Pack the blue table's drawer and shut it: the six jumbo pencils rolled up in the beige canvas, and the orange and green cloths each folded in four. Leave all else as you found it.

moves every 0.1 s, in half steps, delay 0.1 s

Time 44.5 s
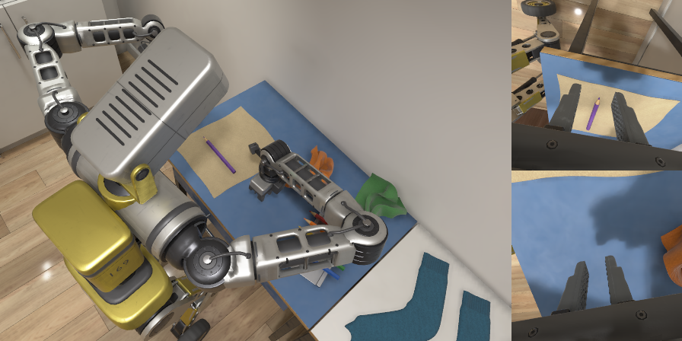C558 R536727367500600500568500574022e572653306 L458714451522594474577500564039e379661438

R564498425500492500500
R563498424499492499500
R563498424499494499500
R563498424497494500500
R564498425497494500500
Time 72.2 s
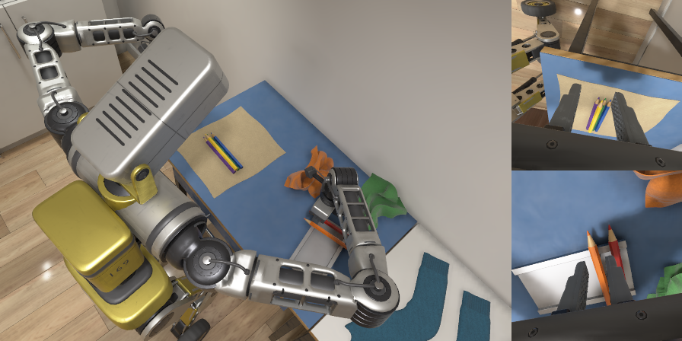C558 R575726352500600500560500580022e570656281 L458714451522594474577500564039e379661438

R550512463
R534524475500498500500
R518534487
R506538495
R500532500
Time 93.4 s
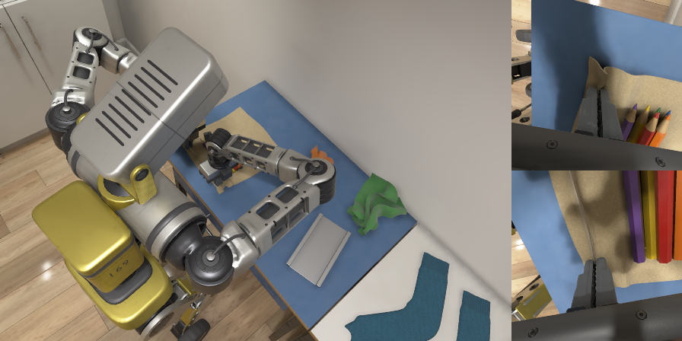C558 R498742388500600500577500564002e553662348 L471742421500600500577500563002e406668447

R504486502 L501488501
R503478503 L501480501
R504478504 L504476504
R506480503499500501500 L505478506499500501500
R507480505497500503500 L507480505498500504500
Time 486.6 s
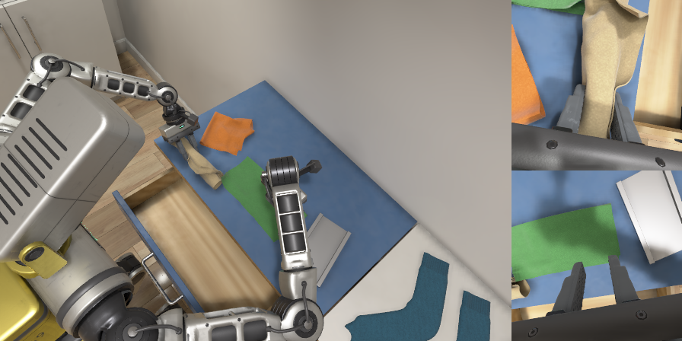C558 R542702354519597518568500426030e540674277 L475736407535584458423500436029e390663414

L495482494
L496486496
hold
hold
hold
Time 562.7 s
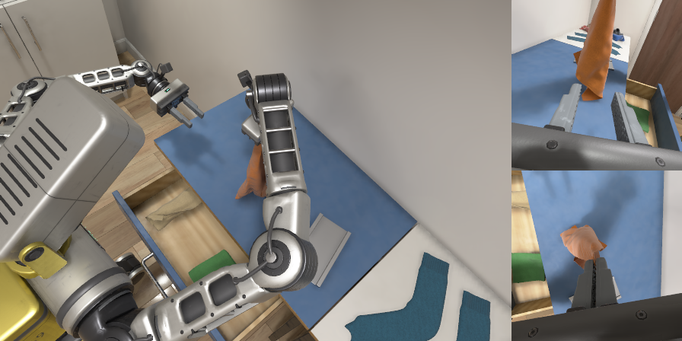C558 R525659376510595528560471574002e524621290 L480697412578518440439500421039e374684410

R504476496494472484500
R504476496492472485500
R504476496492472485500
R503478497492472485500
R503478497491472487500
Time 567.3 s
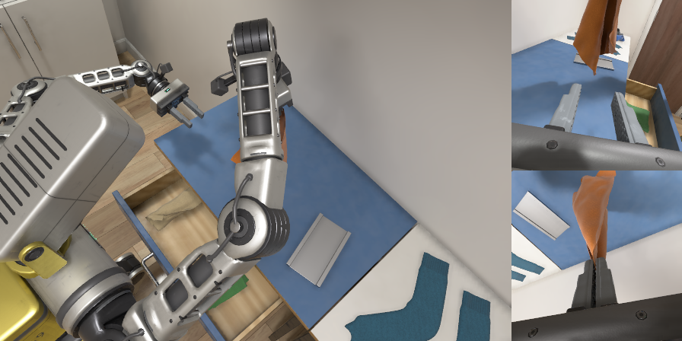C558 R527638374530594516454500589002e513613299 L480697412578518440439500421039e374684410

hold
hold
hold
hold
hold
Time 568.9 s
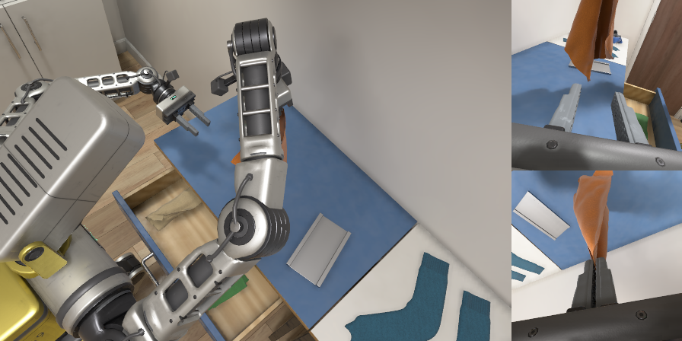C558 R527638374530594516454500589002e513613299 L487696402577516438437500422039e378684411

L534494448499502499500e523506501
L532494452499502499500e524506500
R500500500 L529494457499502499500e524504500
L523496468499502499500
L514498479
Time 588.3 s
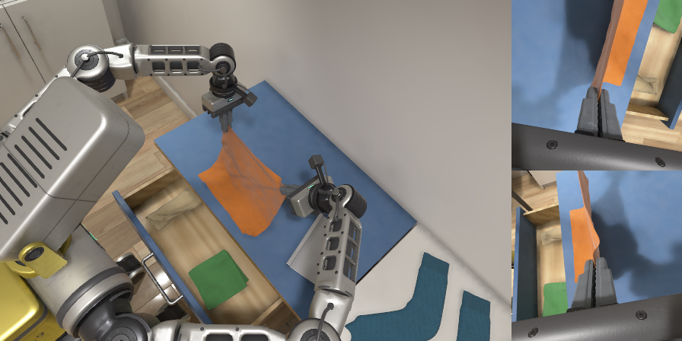C558 R540692358454573551577504564002e541652262 L502694404509598483424496435002e425642400

R508510509 L508508509
R511514512e499498514 L512512513500502500500
R512516513 L516516515
R516516515 L518520516
R516522515500502500500 L516522515
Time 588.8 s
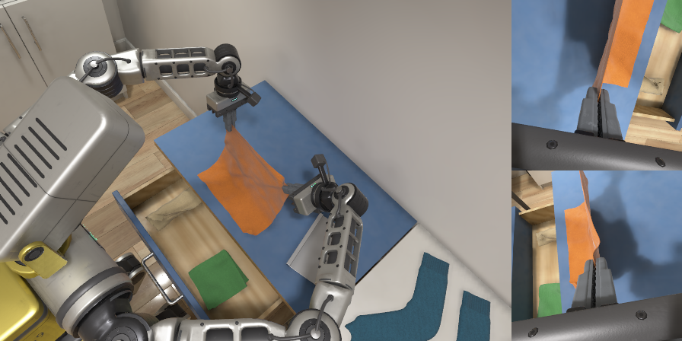C558 R543696362454573551577504564002e541652267 L505697408509598483423496436002e431646397

R515522513 L516522515
R513522515500502497500 L516522515501502499500
R513522515 L515524513
R514526512501502499500 L513526515501500499500
R512526510 L515526513503500497500
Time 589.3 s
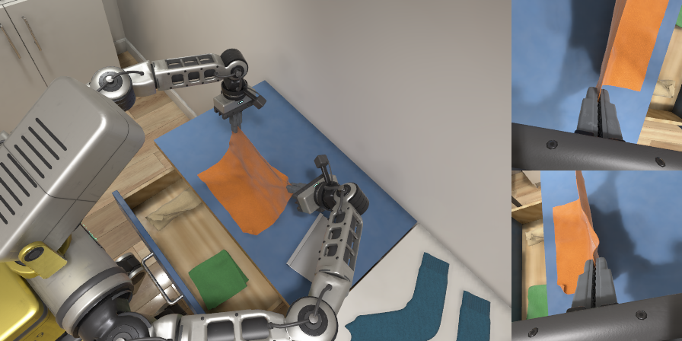C558 R547703365455573552578503563002e541656272 L509704412510598483423497437002e438652392

R511522509503500497500 L512522510
R510520508 L510520508503500497500
R505514506500502497500 L508514506503500497500
R504508504 L504508504
R501504501501500499500 L501504501
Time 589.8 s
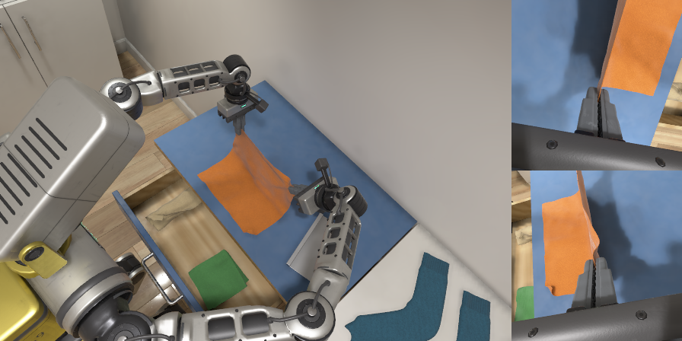C558 R549708367457573553578500563002e541658274 L512709414512598485422500437002e441655389

hold
hold
hold
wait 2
R499500499 L499500499501500499500
R496502496500500497500 L496502498503500497500
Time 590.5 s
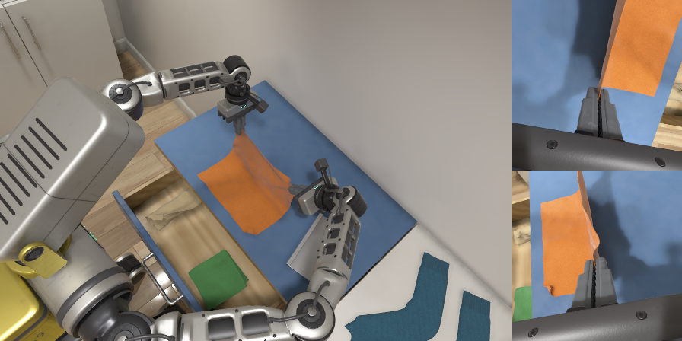C558 R549708367457573553578500563002e541658274 L512709414512598486422500437002e440655390

R492508494502498493500 L493506495506502495500
R489512491503496489500 L489510491506502492500
R484514488505494485500 L484512488508500490500
R481516488505492482500 L481516488510500488500e446478539
R481520485505492482500 L481516485512502486500e448476532
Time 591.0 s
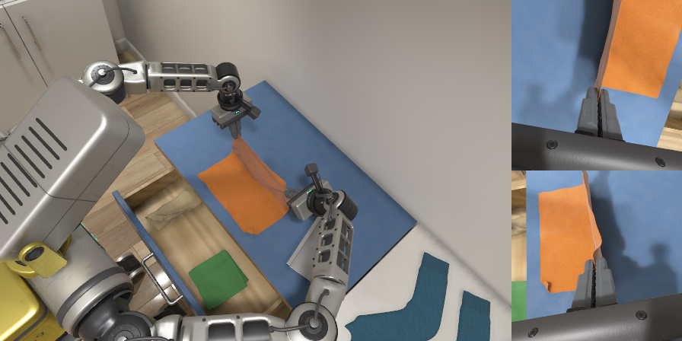C558 R546711365464576554574488566002e542658268 L508712411520598493422511438002e427650401

R480520484504490480500 L480518484513504488500
R478520485502488479500 L480518484513504488500
R479518486502488479500 L480518484512504486500
R481518488504488478500 L480518484512504486500
R479520486502486476500 L480518484513504488500
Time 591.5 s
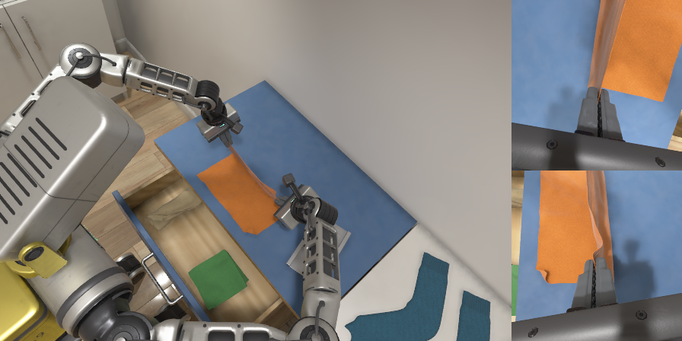C558 R540717361474581553563472573002e542656262 L503717407532595504423529443002e415646407

R479520486501486477500e499486496 L481518485513504488500
R481520488498486477500 L481520485512504489500
R479522489497484479500 L481522485512504492500
R478524491494484478500 L484522485510504493500
R479524492493482477500 L484524485512504495500
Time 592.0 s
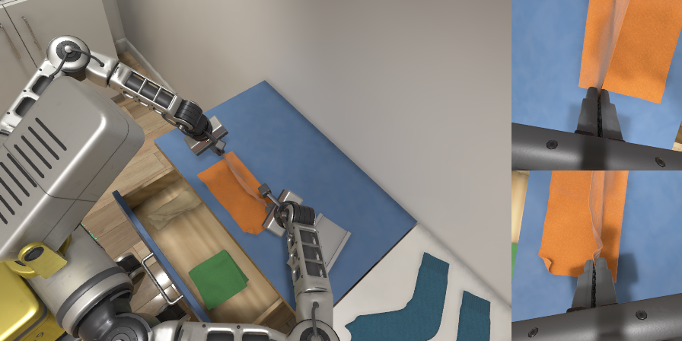C558 R535722358483585549546462580002e542654261 L498722403541590513424541450002e411644408

R479524495494482476500 L484524488512502495500
R480526496495482477500 L486524488510502496500
R482528498495484477500 L486524488509502498500e504502499
R482530498494486478500 L486526488509502498500
R485530498494486481500 L489524491509502498500
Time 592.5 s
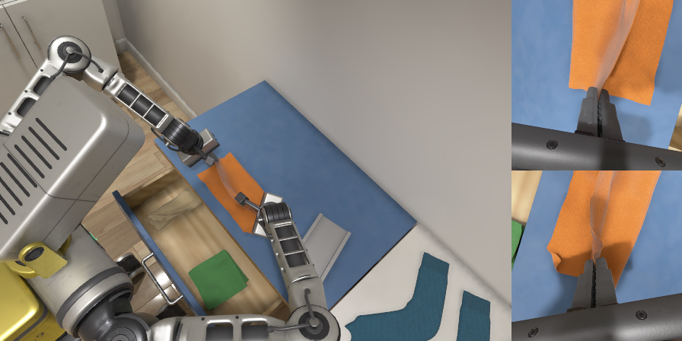C558 R529730356497591542521459589002e541651268 L494729399545587521425550456002e410645408

R487532501495488483500 L489526494507502499500
R489532499495490486500 L492526494507504499500
R490532492499494490500e503524503 L492526494506502497500
R494528487503498494500 L490524492502500496500
R497518479509500498500 L490518492502500496500
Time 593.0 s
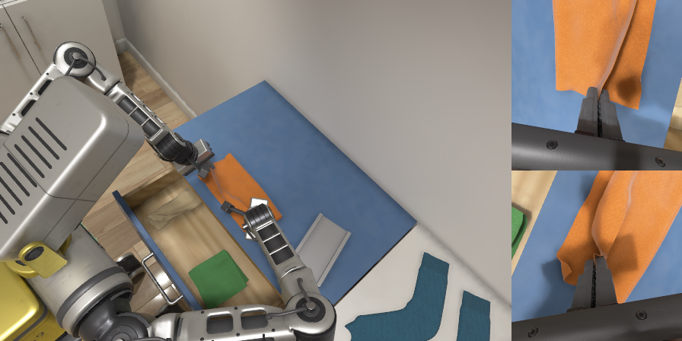C558 R526739355504591541510459591002e542655271 L491737397547584525425554460002e410650409

R497506476513498499500 L492512494502500496500
R497502476513500499500 L495508494
R498500480513500499500 L496504496501500499500
R499500487510500499500
R500500492 L499500499
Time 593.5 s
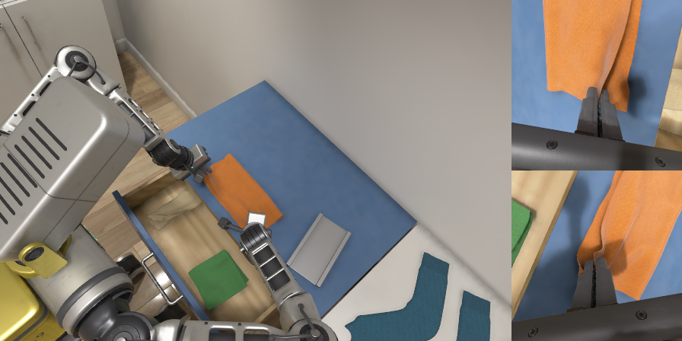C558 R525740349505586551509449586002e542659261 L489739396549583526427556461002e409653410

Le493508504
hold
R500500500
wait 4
R499500499
R497500494501500499500
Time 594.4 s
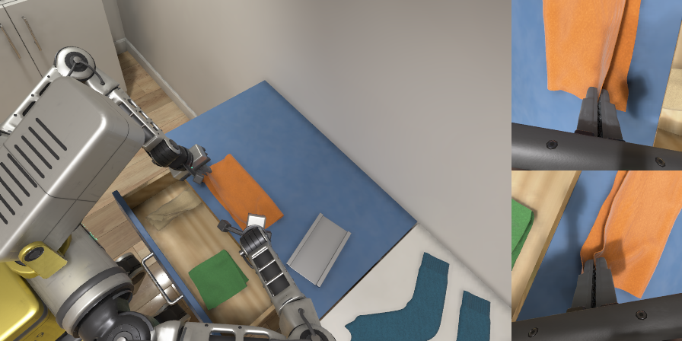C558 R525740349505586551509449585002e542659260 L489739396549583526427556461002e409654410

R496500493
R496500493
R497500494 L497502500
R499500496500500500510 L497502500500500500507
R500498497500500500507 L499500501
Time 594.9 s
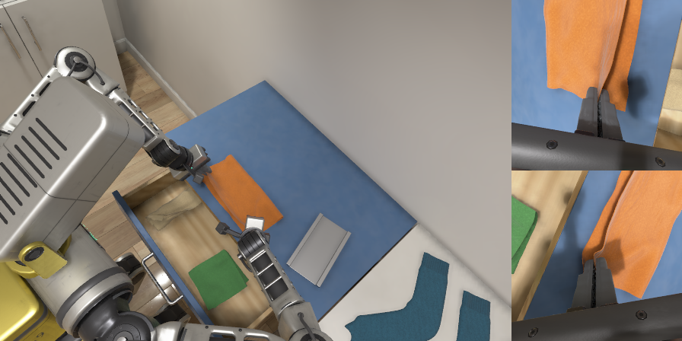C558 R524740347506586551509448585002e542659258 L489739396549583526427556461002e409654410

R499496499500500500508 L500496500500500500509
R500494500
R500496500500500500512 L499496499500500500506
R500498497
R500498497500500500504 L499496499500500500505
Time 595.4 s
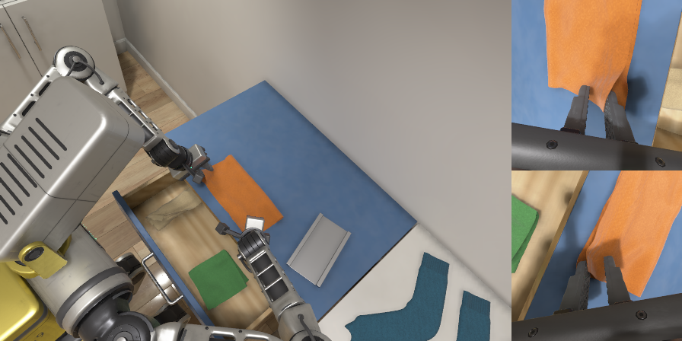C558 R524739347506586551509448585019e542659257 L489738396549583526427556461019e408654410

R499496496 L496496498
R497496494500500500505 L494498497500500500504
R499498493 L493498495
R500500492 L492498497
R500498492 L493498498
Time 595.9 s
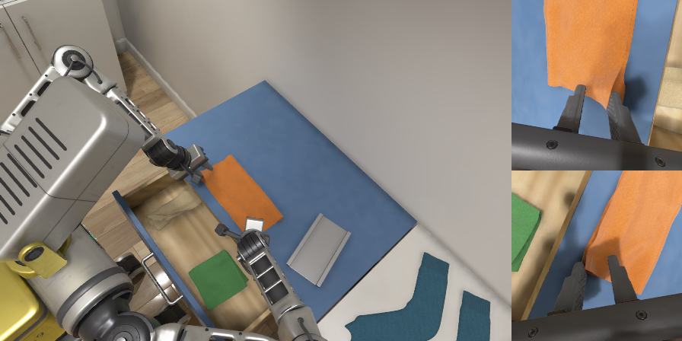C558 R524738345506586551509448585028e541659256 L488737395549583526427556461028e407653411

R499498490 L494498497
R498498486 L492498494
R498496483 L486494491
R497490481e496506471 L483490491
R498484480e493506471 L482484492
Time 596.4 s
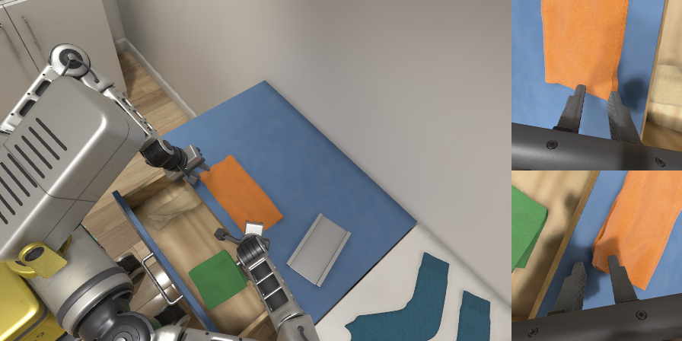C558 R524737341506586551509448585028e541659250 L484736393549583526427556461028e405653411

R498474480e492498467 L482472492e484476501
R498462480 L483462491e483468499
R498454483 L485454492e482466498
R498450486 L486450494
R498450489 L489450494
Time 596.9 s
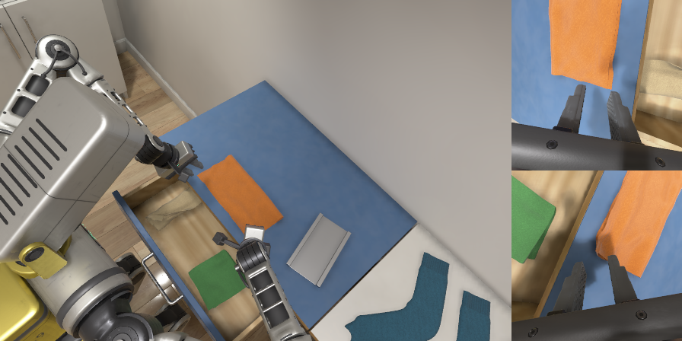C558 R523729337506586552509448585028e539658243 L480728391549583526427556461028e401646411

R499456490 L493456495
R500468494 L497468497
R501480499 L499480499
R500490500 L500490500
hold
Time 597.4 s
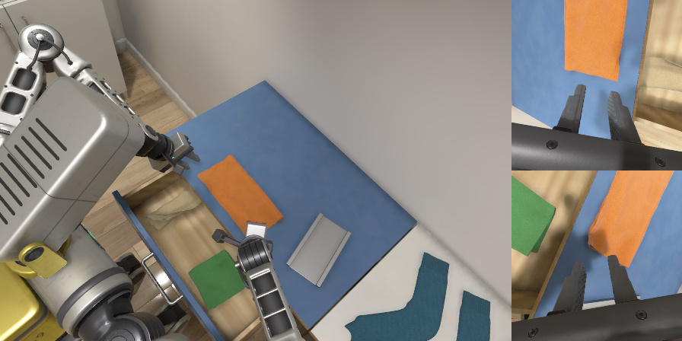C558 R523718334506586551509448585028e537656237 L478717390549583526427556461028e396640410

L500500500
hold
R500500503499502501500 L500500500500502500503
R502500511498514507500 L502502496503508503500
R506500522497528511503 L505502490508514506500
R510502526495532513500 L506502489510518508500
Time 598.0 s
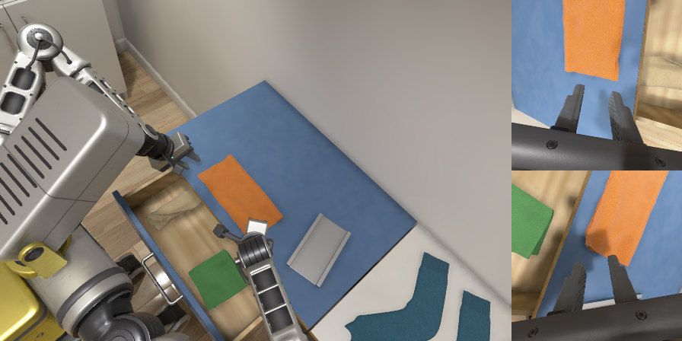C558 R523718337507587549521450584028e538655242 L479717389549583526423555467031e398639410

R509502527495532513500 L505502487508518509504e519484491
R507502526495534513500 L505502487508518509500e520484490
R507502523495534513500e507486543 L505504487510518508500e519488491
R507502526495534513500e507484543 L506504489510518508500
R507502526495534513500 L505502487508518509503
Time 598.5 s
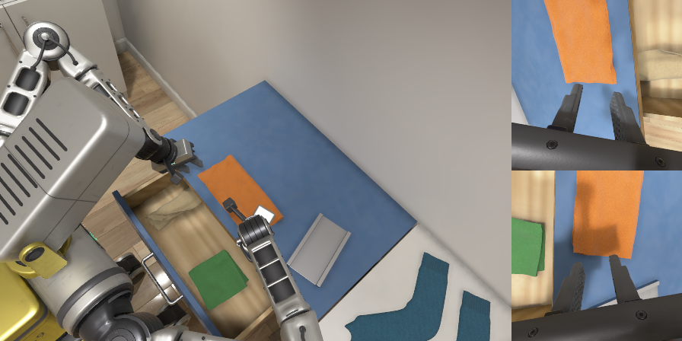C558 R526718344511590542552459575031e541652254 L480718386547585525415551486035e403636408

R507502526498532513500 L505502487507518507500
R506502524498532513500 L506502489508518506500
R505502526495534513500 L506502489510518508500
R505502526495534513500 L505504487508518509504
R506502524495532513500 L506504489508518509500
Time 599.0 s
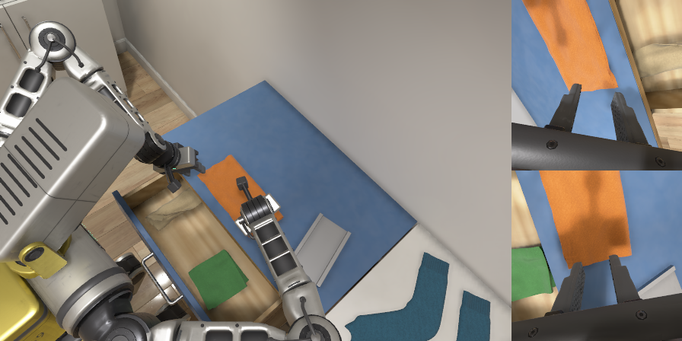C558 R527719350512593535576469557031e541651263 L482719382545586524411545503042e407634406

R506504524495532513500 L506502489510518508500
R503506524495534513500 L505502487510518508500
R502504526495534513500 L505502487508518509503
R502506526497532511500 L506502489507518507500
R503508527498532510503e494496535 L506504489507518507500
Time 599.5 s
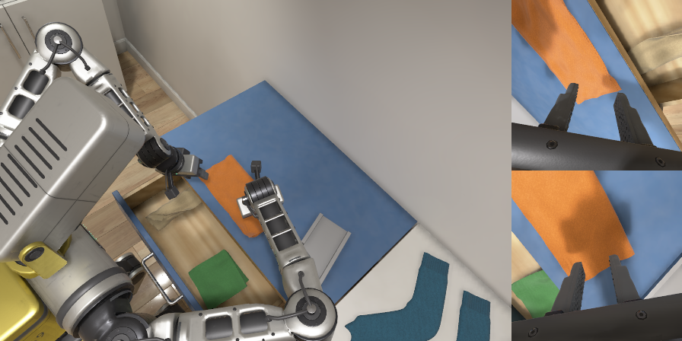C558 R528720358510596527594482528031e541651275 L483719379542588523410536524045e412631402

R503508527497534508500 L503504489510516508500
R503508530497536508500 L505502487510516508504
R500512530498536507500 L506502489508518509500e519486485
R500514530497534506500 L506502489507518507500
R500514530497534506500 L505502487508518506500
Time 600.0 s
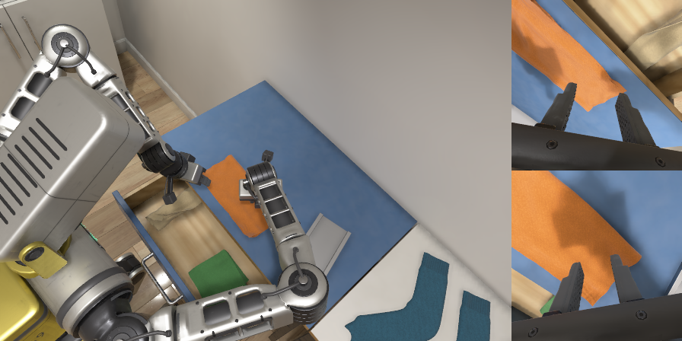C558 R529723365511597521599489498034e539651285 L485720376539589524413528540049e417629399

R499514531497534506500 L505502487510518508504
R497514530497534506500 L506502489508518509500
R496516528500536506500 L506502489508518509500
R497516530500536506500 L506502489510518508500
R497516530497534506500 L505502487510518508503
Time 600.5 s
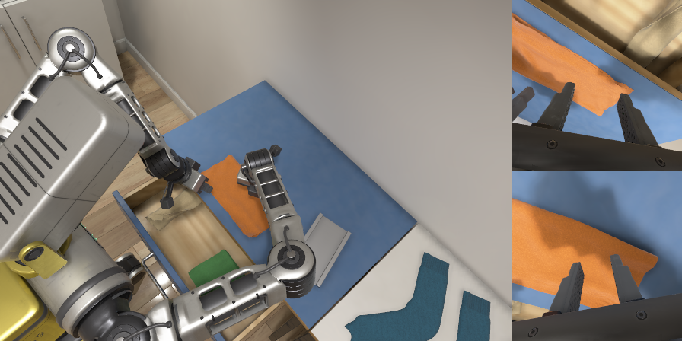C558 R528728375511598514592495462034e534655298 L486721373536590525420516558053e422627395

R497516530497534506500 L503502489507518507500
R497516530498536507500 L505502490507518507500
R497516530498536507500 L506502489508518509500
R496514528497534506500 L506502489510518508504
R496516528497534506500 L506502489510518508500
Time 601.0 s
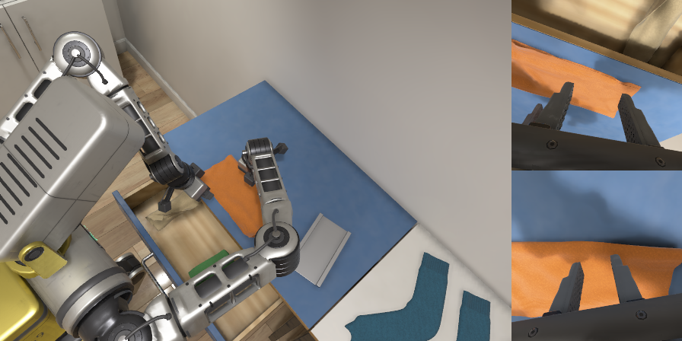C558 R527732383508599508574499433034e528660309 L488721369534590526431505572060e426626392

R496516528497532506500 L505502490507516507500
R498522518500520503500 L503502494504510504500
R498528507 L500502497
R500528500
R501522499 L500500500
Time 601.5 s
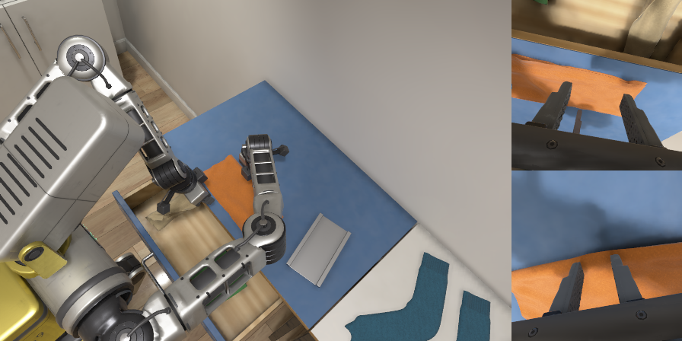C558 R527738387507600506563500422034e524665314 L488722368533591527437500578060e428626390

R501516501
R500514500
R500510500
R501508499
hold
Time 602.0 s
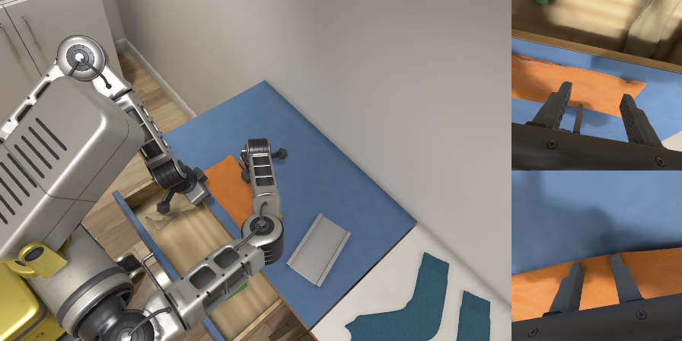C558 R527741387507600506563500422034e523666314 L488722368533591527437500578060e428626390

hold
R500506500499500501496
hold
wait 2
R501504499500500500495
hold
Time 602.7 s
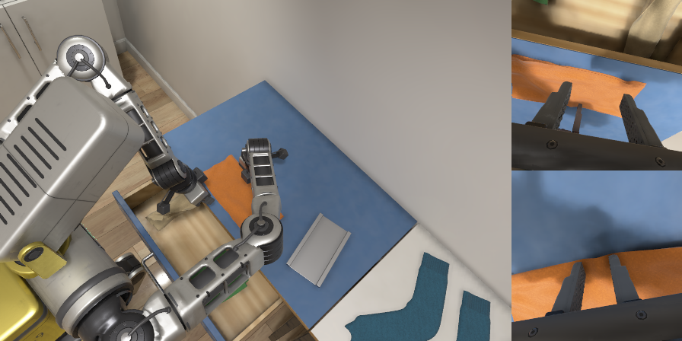C558 R527741387506600505563500422026e523666314 L488722368533591527437500578060e428626390

hold
R500506500500500500496
hold
hold
R499504499500500500495
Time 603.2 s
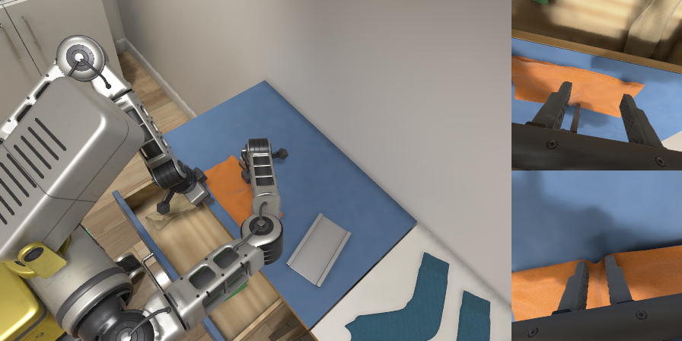C558 R527741387506600506563500422022e523666314 L488722368533591527437500578060e428626390

hold
R501506499
R501506499500500500495
hold
R500506500499500499497
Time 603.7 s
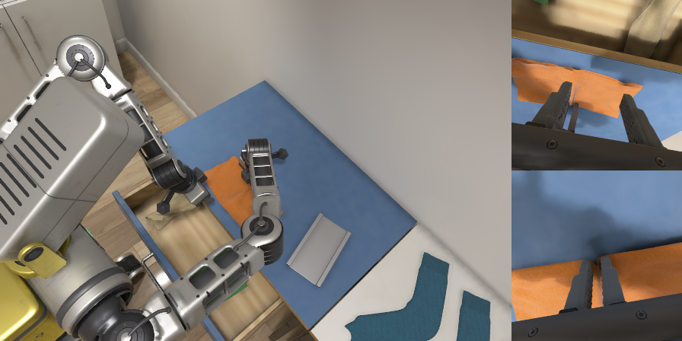C558 R527741387507600506563501422012e523666314 L488722368533591527437500578060e428626390

hold
hold
R501506499500500500497
hold
R500506500500500500505
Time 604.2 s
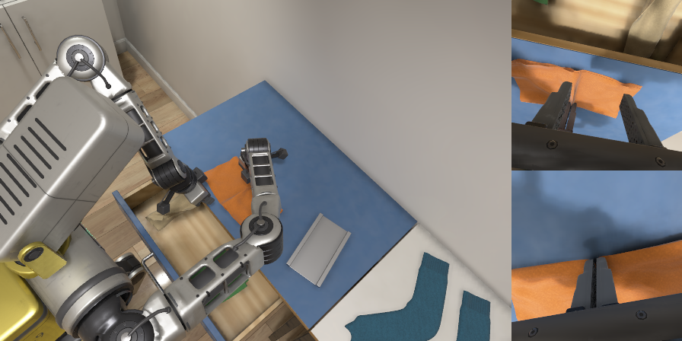C558 R527741387507600506563500422002e523666315 L488722368533591527437500578060e428626390

R499506499500500500495
hold
R501506499
hold
hold
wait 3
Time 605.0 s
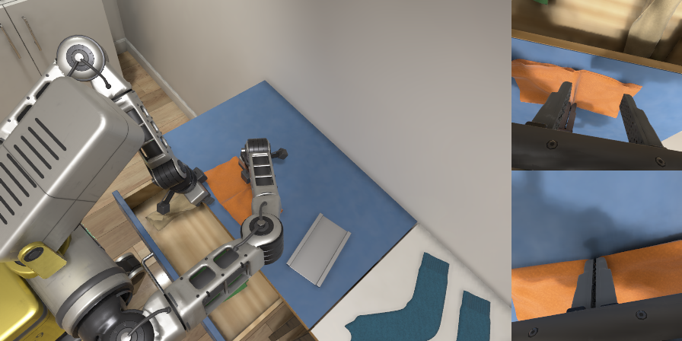C558 R527741387507600506563500422002e523666314 L488722368533591527437500578060e428626390

R500500497
R500492497501500499500
R500482500505500493500
R499476499506500492500
R497476497508500490500
R499474499508500490500
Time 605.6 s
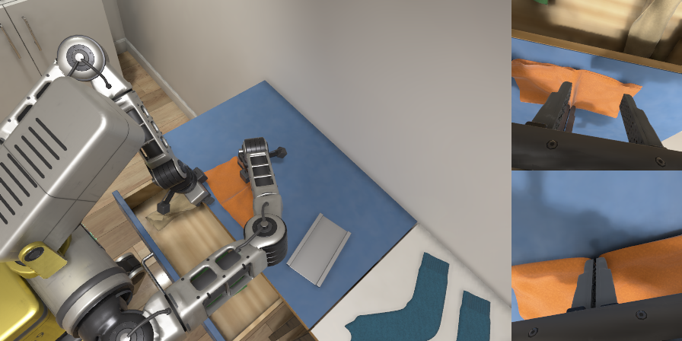C558 R526738386512599509563500422002e526662312 L488722368533591527437500578060e428626390

R496474498508500490500
R494476497509500489500
R495476494509500489500e508472488
R493476495509500489500e505466487
R493476495509500489500e505476490
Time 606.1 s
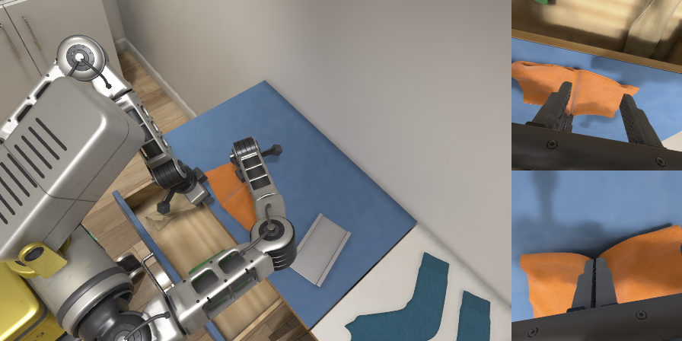C558 R525731385522596518563500422002e528655308 L489722368533591527437500578060e428626390

R493478495508500490500e505478487
R495486494506500492500e503484492
R496492496
R499496499501500499500
hold
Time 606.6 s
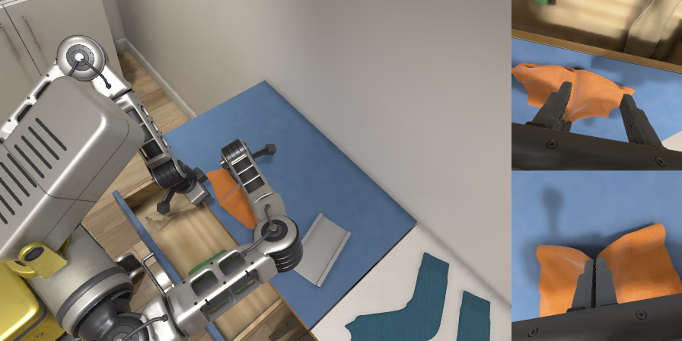C558 R524726384529593523563500422002e529651306 L488722368533591527437500578060e428626390

hold
hold
R500498500 L504502499501500499500
R499496499 L509506498503500497504
R497492497497500503500 L514510495503500497500
R494490497496500504500 L519512494503500494504
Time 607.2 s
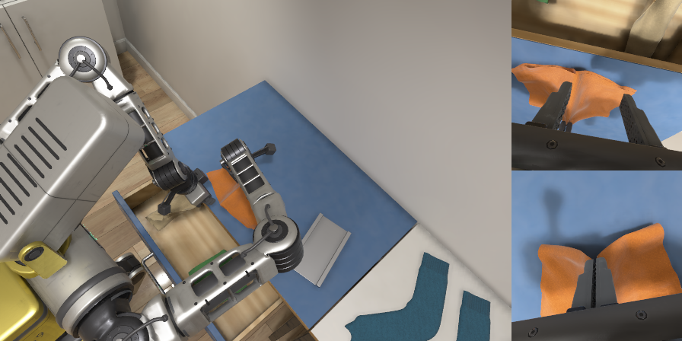C558 R524726384529593523563500422002e529651306 L489722368534590528437500578064e429627389

R494488497497500506500 L522512494505500493500e521508484
R494488497 L522512494505500493503e522508483
R496488496497500503500 L522512494505500493500
R495490494496500504500 L520514495506500495503
R493490495 L520514495504500496500
